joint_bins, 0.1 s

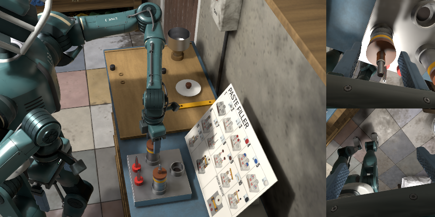R joints 118 70 -84 125 -62 110 -119, 310 -279 389, 0 0 -100, 0 -100 0, 110. L joints 99 34 -115 107 91 -69 110, 420 128 134, 0 1 -100, 62 -79 -1, 60. Torso joints 487. Base. Camera 695 -754 1227, -19 68 -71, 95 30 3

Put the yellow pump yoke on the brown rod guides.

128 128 128 128 128 128 128 255 132 130 130 130 132 124 126 139 128 128 128 128
